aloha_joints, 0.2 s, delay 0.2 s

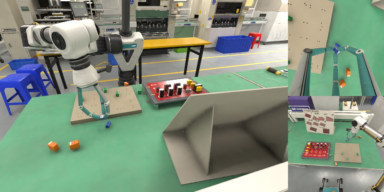R joints 134 47 -99 92 111 -90 65, 719 -238 37, 2 16 -99, 94 -33 -3, 18, tips 0 -20 199, 12 5 199, -12 5 200. Torso joints 112. Base. Camera 1189 -218 398, -81 26 -53, 30 95 0
[2.331, 0.821, -1.729, 1.611, 1.940, -1.564, 1.128, 0.10, 0.000, -0.020, 0.199, 0.012, 0.005, 0.199, -0.012, 0.005, 0.200, 0.112, 0.000, 0.000, 0.000]

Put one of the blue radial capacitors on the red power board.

[2.333, 0.794, -1.751, 1.730, 1.856, -1.637, 0.961, 0.01, 0.000, -0.020, 0.199, 0.003, 0.004, 0.196, -0.003, 0.003, 0.197, 0.112, 0.000, 0.000, 0.000]
